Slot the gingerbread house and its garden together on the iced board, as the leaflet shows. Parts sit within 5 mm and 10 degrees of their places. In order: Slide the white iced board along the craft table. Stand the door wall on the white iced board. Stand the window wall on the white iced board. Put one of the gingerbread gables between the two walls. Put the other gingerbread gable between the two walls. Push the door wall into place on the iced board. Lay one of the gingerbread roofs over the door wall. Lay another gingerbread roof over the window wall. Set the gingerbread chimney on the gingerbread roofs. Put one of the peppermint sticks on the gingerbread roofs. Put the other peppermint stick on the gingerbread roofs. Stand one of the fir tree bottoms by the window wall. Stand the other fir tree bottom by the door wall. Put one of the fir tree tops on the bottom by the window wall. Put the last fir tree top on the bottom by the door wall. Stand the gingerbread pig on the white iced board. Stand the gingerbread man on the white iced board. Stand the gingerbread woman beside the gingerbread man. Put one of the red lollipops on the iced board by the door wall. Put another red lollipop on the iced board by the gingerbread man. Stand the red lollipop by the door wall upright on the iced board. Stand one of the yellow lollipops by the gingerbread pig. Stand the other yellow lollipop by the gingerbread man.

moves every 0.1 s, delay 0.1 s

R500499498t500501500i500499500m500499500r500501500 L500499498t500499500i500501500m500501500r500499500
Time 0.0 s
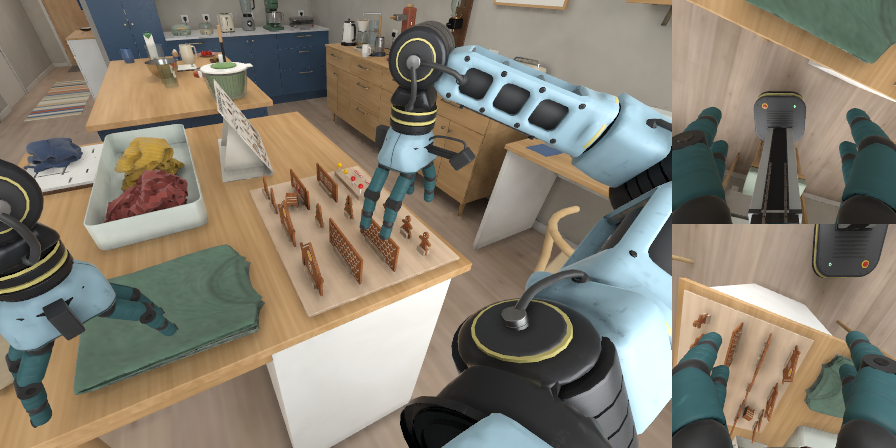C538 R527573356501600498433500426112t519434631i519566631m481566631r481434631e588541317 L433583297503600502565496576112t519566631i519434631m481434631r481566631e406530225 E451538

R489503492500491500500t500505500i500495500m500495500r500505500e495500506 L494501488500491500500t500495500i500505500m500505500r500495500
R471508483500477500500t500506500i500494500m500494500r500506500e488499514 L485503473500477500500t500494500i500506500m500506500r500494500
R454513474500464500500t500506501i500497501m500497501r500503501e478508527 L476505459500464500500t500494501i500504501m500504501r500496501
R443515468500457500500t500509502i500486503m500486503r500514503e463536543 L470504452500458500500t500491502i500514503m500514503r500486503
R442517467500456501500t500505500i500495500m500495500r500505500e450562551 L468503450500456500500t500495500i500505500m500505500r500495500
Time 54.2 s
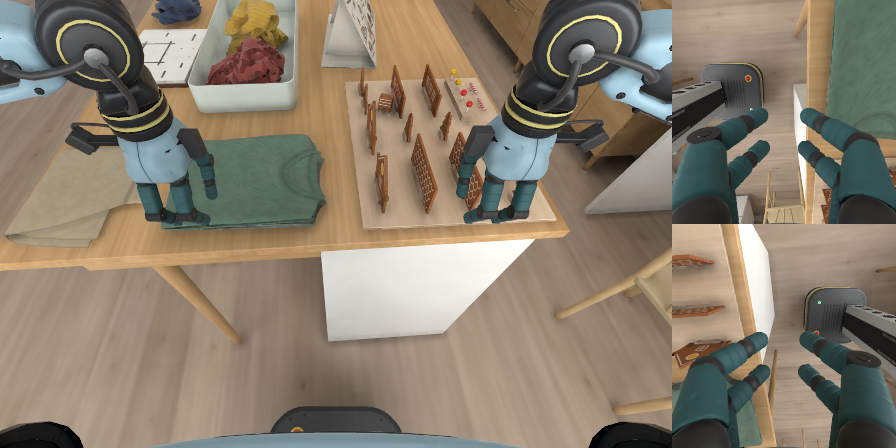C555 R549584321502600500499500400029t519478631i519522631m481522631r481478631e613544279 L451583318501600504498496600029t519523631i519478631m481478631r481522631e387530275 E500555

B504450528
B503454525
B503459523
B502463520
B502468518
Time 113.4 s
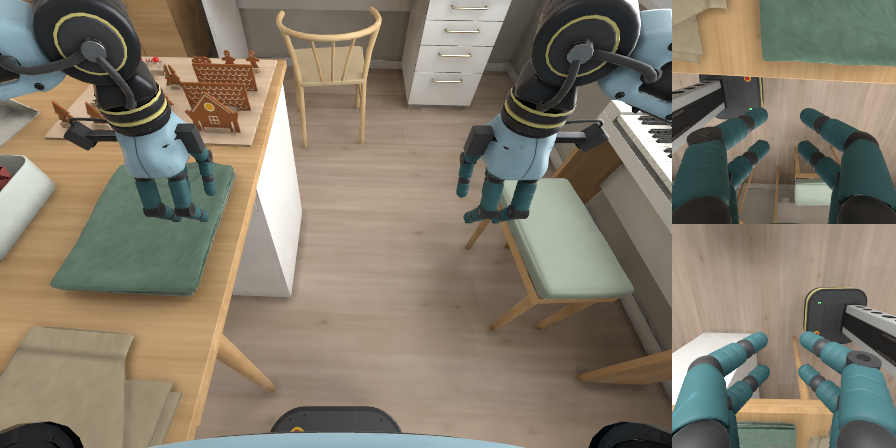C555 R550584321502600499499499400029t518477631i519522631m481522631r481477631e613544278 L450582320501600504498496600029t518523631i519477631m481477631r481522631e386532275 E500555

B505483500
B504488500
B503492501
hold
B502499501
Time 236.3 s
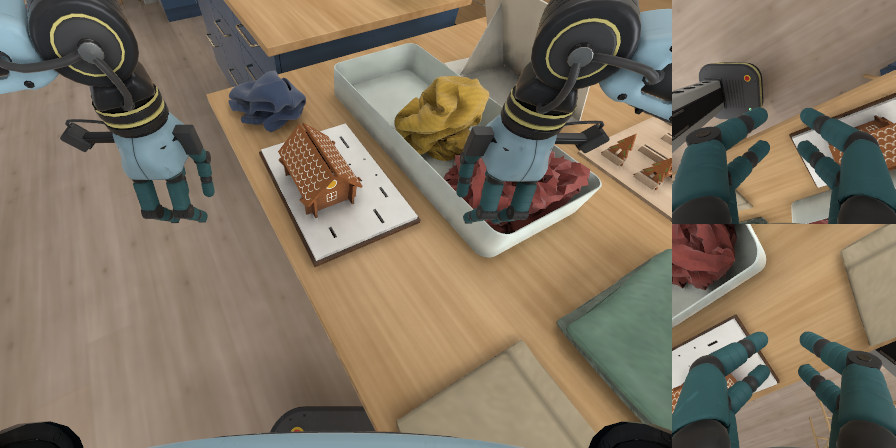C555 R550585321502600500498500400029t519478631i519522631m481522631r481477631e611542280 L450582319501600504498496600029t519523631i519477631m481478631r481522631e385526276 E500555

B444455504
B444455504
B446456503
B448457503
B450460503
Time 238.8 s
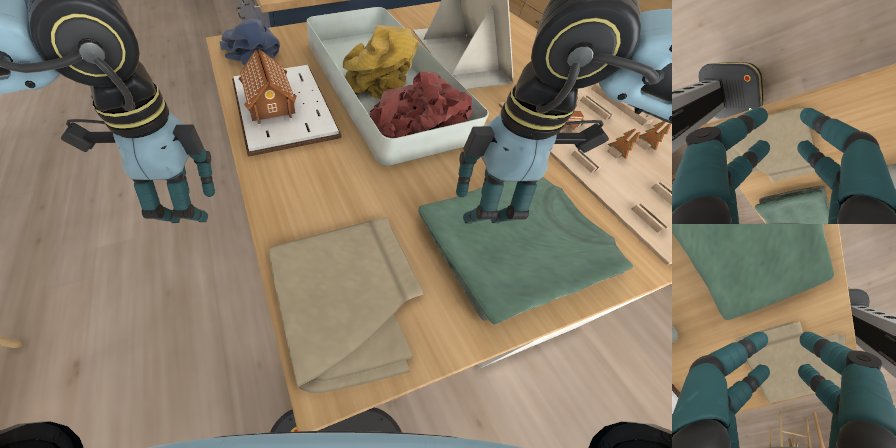C555 R550584322502600500499500400029t519478631i519522631m481522631r481477631e613542277 L450582319502600504498496600029t519523631i519477631m481478631r481522631e387526275 E500555

B481450539
B479446541
B478443544
B478440546
B477438548
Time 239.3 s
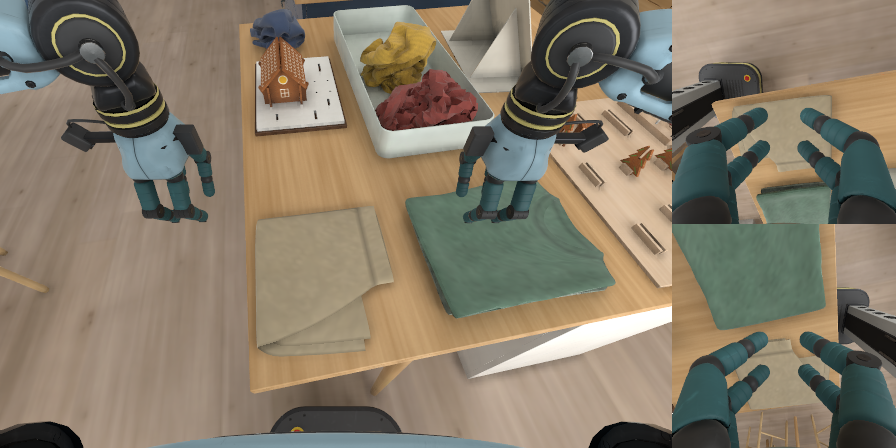C555 R550585322502600500499500400029t519478631i519522631m481522631r481477631e612542277 L450582319502600504498496600029t519523631i519477631m481478631r481522631e386526277 E500555

B476436549
B475434551
B475432552
B475430554
B474429554
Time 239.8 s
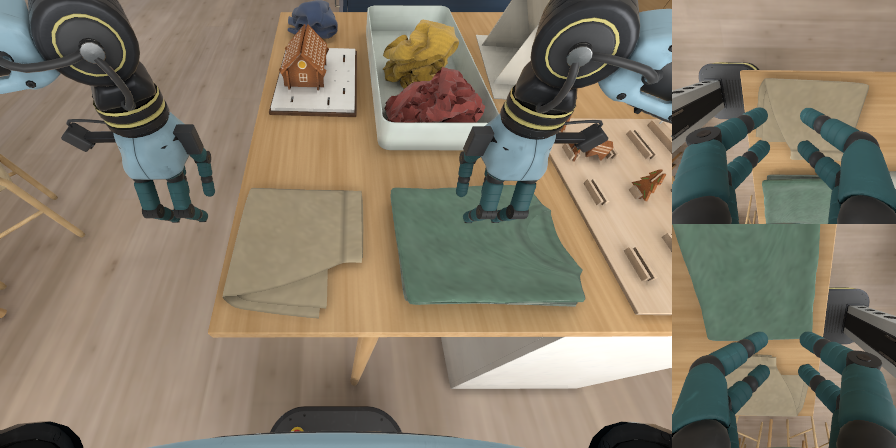C555 R550584322502600500499501400029t519478631i519522631m481522631r481477631e611542277 L450582319502600504498496600029t519523631i519477631m481478631r481522631e385526277 E500555

B474429555
B474428555
B474428555
B473428555
B474429555
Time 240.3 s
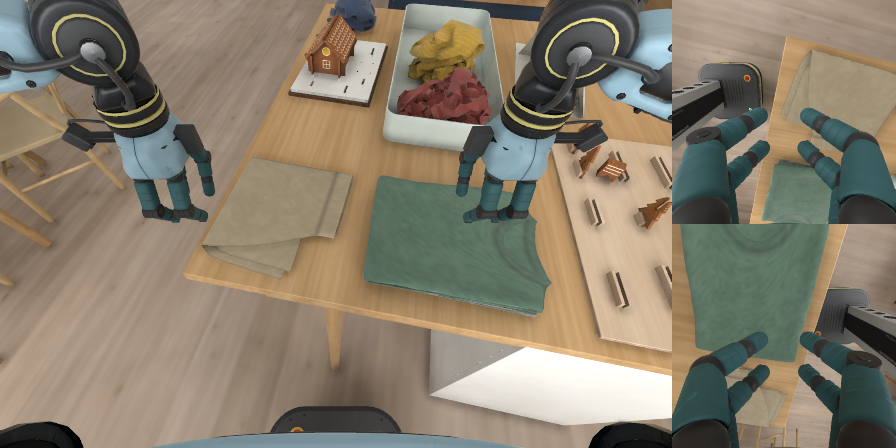C555 R550585322502600500499500400029t519478631i519522631m481522631r481477631e611542277 L450582319502600504498496600029t519523631i519477631m481478631r481522631e385526278 E500555

B474430554
B474431553
B475432552
B476433551
B476435550
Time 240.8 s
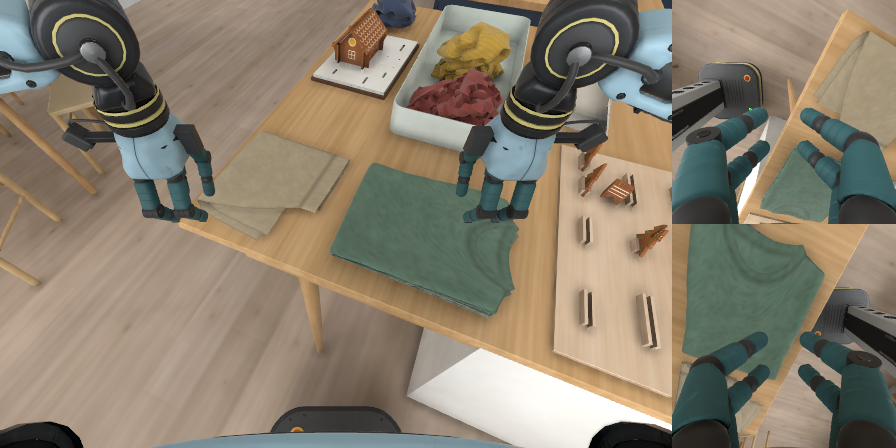C555 R550585322502600501499501400029t519478631i519522631m481522631r481477631e611542278 L450582319502600504498496600029t519523631i519477631m481478631r481522631e385526277 E500555

B477438548
B478441546
B479443544
B479446541
B480450539
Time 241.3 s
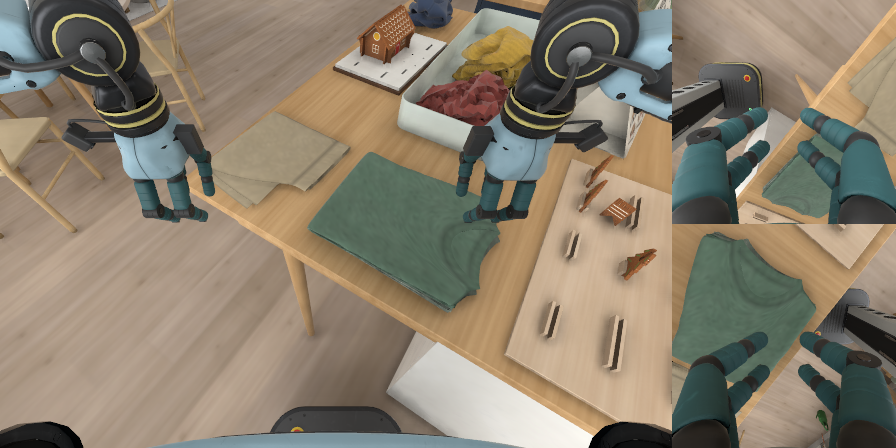C555 R550585322502600500499500400029t519478631i519522631m481522631r481477631e611542278 L450582319501600504498496600029t519523631i519477631m481478631r481522631e386526277 E500555

B482453536
B484457533
B485461530
B486465528
B487468525
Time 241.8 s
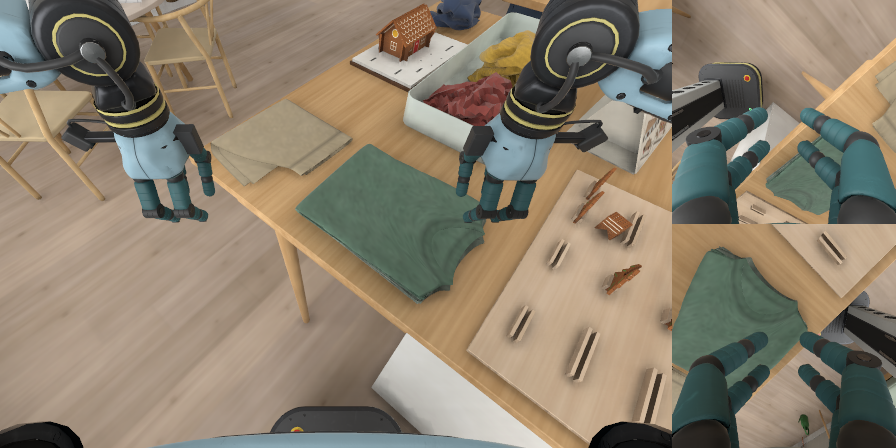C555 R550585322502600500499500400029t519478631i519522631m481522631r481477631e612542278 L450582319501600504498496600029t519523631i519477631m481478631r481522631e386526276 E500555

B489473521
B491478517
B493482514
B494486511
B496491507
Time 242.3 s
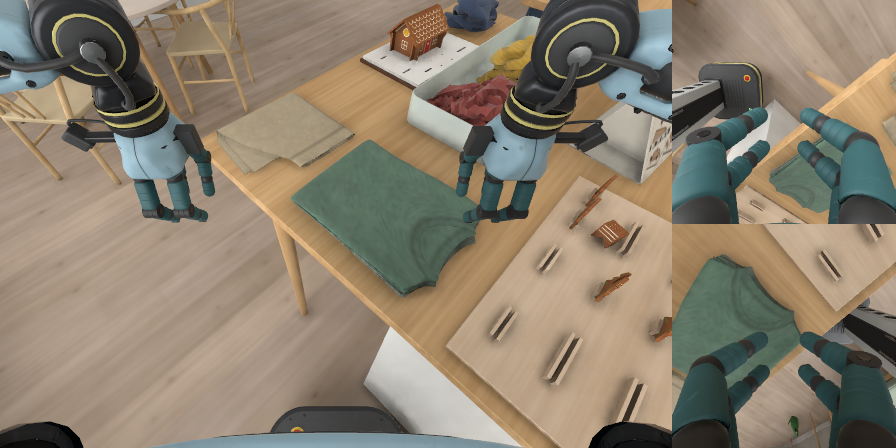C555 R550585322502600501499501400029t519478631i519522631m481522631r481477631e612542278 L450582319501600504498496600029t519523631i519477631m481478631r481522631e387526274 E500555

hold
hold
hold
E496500
E476500
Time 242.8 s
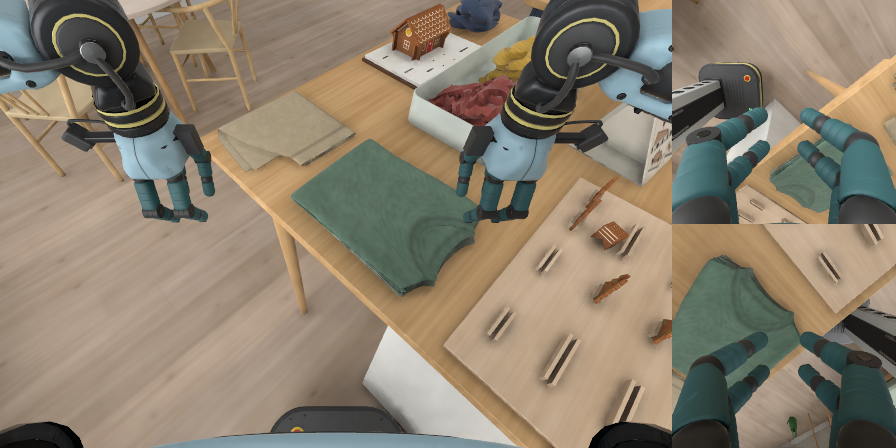C555 R550585322502600500499500400029t519478631i519522631m481522631r481477631e614542278 L450582319501600504498496600029t519523631i519477631m481478631r481522631e388526273 E500555

E445500
E412500
E392500
E391500
E411500
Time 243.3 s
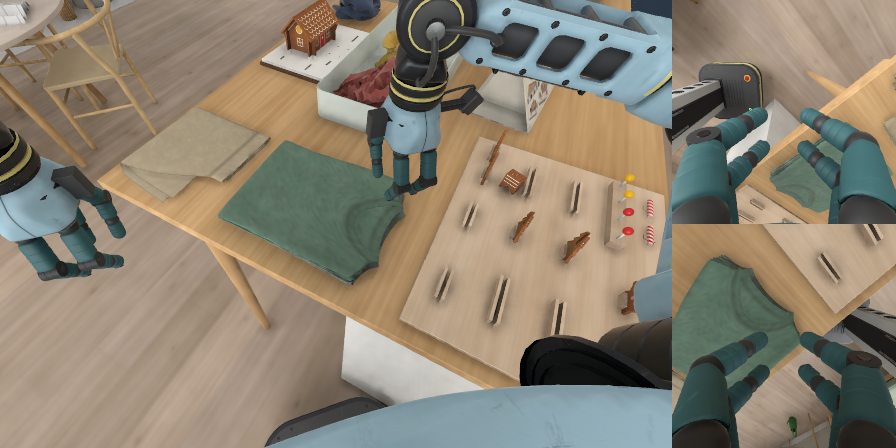C555 R514585334502600501535501406029t519478631i519522631m481522631r481477631e590542315 L422582296500600504462496592029t519523631i519477631m481478631r481522631e380526230 E479555

E444500
hold
hold
hold
hold
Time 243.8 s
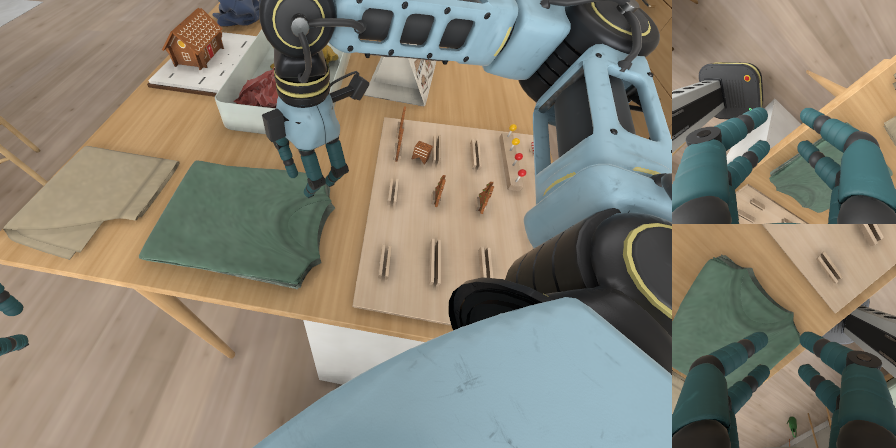C555 R489585334501600502557500418029t519478631i519522631m481522631r481477631e566542335 L409582274499600504440496580029t519523631i519477631m481478631r481522631e385526201 E465555

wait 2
Lm500499500r500501500
Lt500507502i500493502m500492502r500508502
Lt500521504i500478504m500478504r500522504
Lt500533502i500467502m500465502r500534502
Lt500533499i500467499m500464499r500534499
Lt500524496i500474496m500474496r500527496
Lt500513497
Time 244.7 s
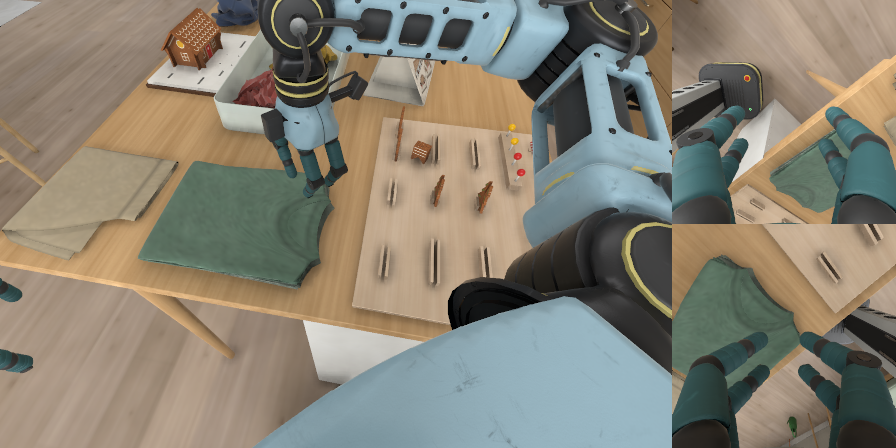C555 R489585334502600502557500418029t519478631i519522631m481522631r481477631e566542335 L409582274499600504440496580087t519553634i519450634m481448635r481551635e385526200 E464555

Lt500506498i500492498
Lm500497499
R504501502500502500500t500499500i500501500m500501500r500499500
R515508515500508500500
R527515529500515500500t500498500i500502500m500502500r500498500
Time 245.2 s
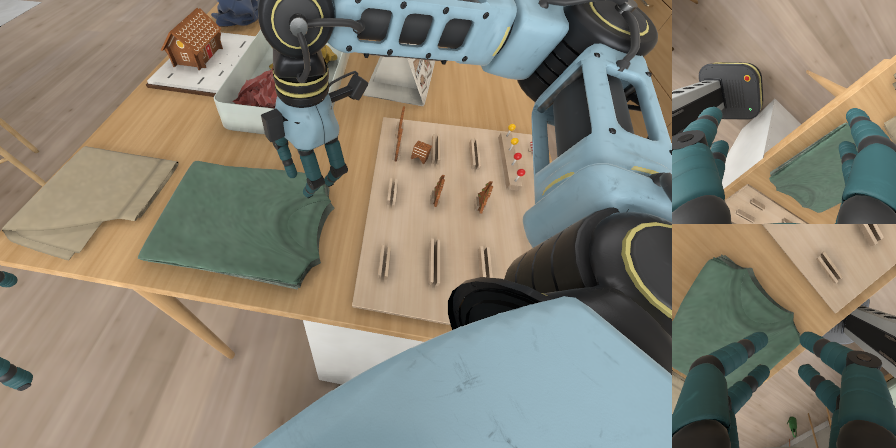C555 R489585334502600502557500418029t519478631i519522631m481523631r481477631e566542335 L409582274499600504440496580112t519566631i519434631m481434631r481566631e385526200 E464555

R537520540500520500500
R542522543500522500500t500498500i500502500m500502500r500498500
R544522544500523500500
R543521544501523500500t500498500i500502500m500502500r500498500
R543520543501523499500
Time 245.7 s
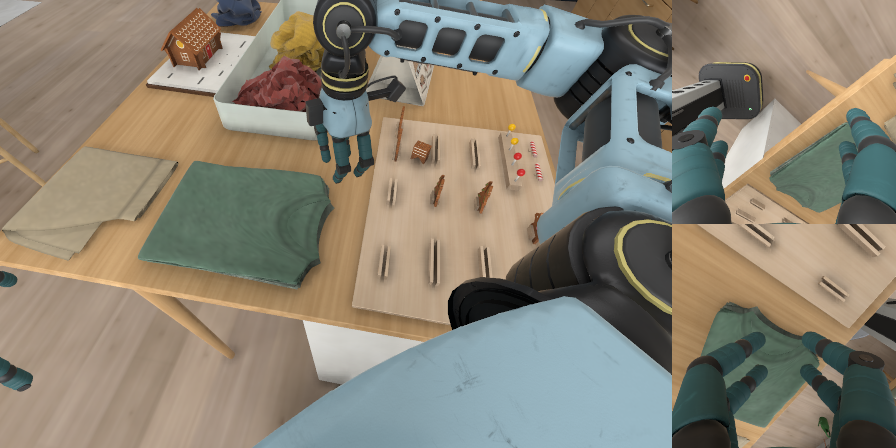C555 R503593350501600500533500406034t519475631i519525631m481525631r481475631e579547330 L409582274499600504440496580112t519566631i519434631m481434631r481566631e385526200 E464555

R542520543501523499500t500498500i500502500m500502500r500498500
R542521543501523499500i500502500
R542521544501523500500t500498500i500502500m500502500r500498500
R542520544501523500500i500502500
R542519544501523500500t500498500i500502500m500502500r500498500
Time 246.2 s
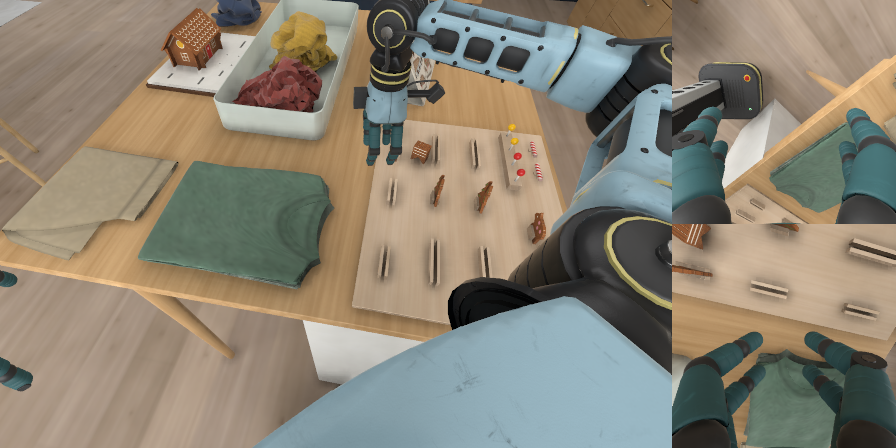C555 R522602369502600499500499400038t519473631i519527631m481527631r481473631e587550325 L409582274499600504440496580112t519566631i519434631m481434631r481566631e385526200 E464555

R542519544501523499500i500502500m500502500
R542519544501523499500t500498500i500502500m500503500r500498500
R542520544501523499500i500502500m500502500
R541521544501523500500t500498500i500502500m500502500r500498500e488501509 Le500500501
R538522543501522500500
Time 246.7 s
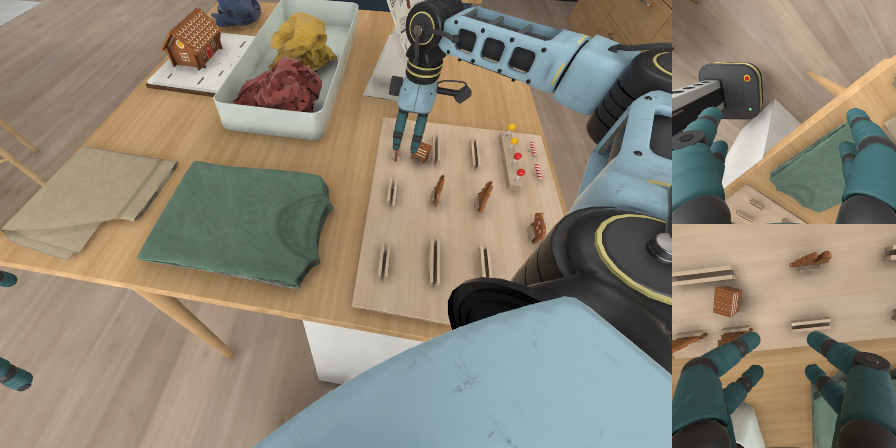C555 R540610388502600498467499405043t519470631i519529631m481530631r481471631e587551325 L409582274499600504440496580112t519566631i519434631m481434631r481566631e385526200 E464555

R534524540502520500500
R526528531502514499500
R518529521
R510521511
hold
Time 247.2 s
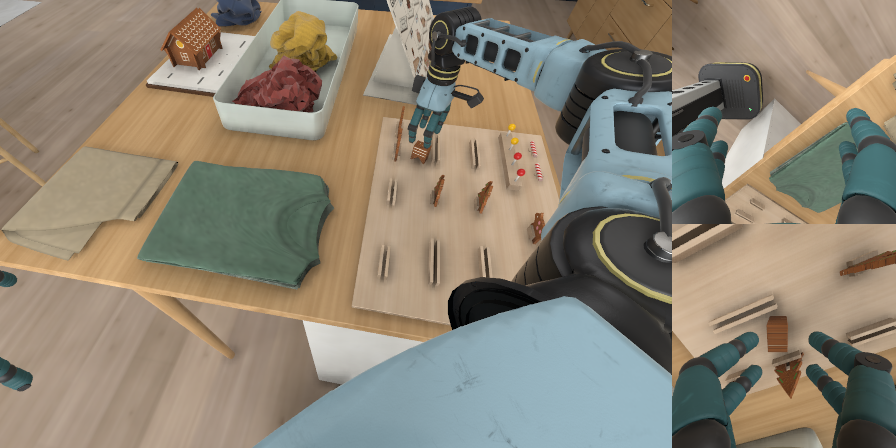C555 R555622403501600497445498417046t519469631i519531631m481531631r481469631e579553330 L409582274499600504440496580112t519566631i519434631m481434631r481566631e385526200 E464555

hold
hold
hold
hold
hold
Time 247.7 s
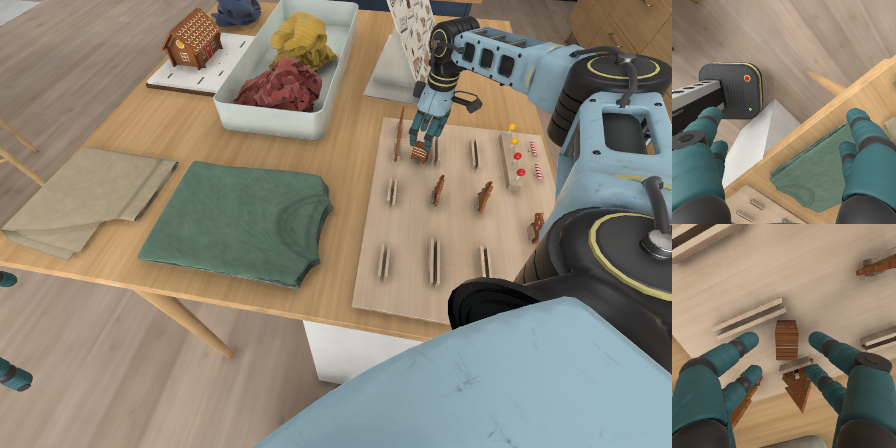C555 R556624404502600499445500417046t519469631i519531631m481531631r481469631e578554330 L409582274499600504440496580112t519566631i519434631m481434631r481566631e385526200 E464555

hold
R499499498
hold
R499498498
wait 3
R499509498t500502500i500499500m500499500r500501500
R499517498t500505499i500494499m500493499r500506499
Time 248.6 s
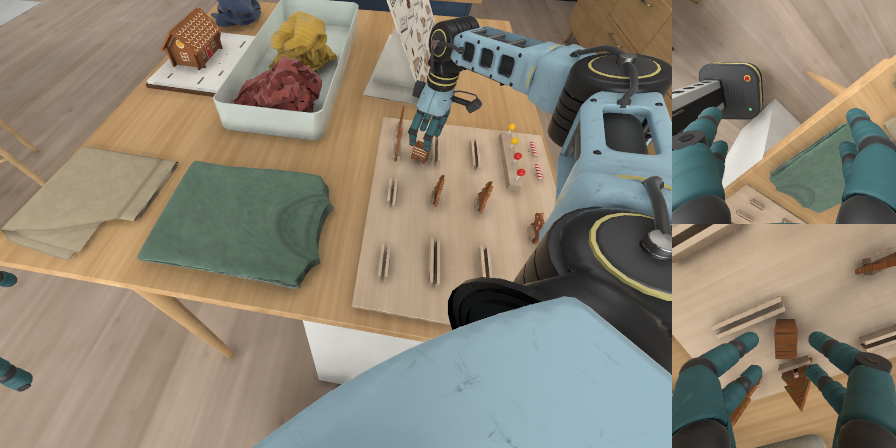C555 R555624404502600499445500417046t519469631i519531631m481531631r481469631e578554330 L409582274499600504440496580112t519566631i519434631m481434631r481566631e385526200 E464555

R499522497t500504500i500496500m500496500r500504500
R500520497t500505499i500493499m500493499r500507499
R500513497t500500501i500500501m500499500r500500501
Rt500500501m500501500
Rt500499501i500502501r500498501
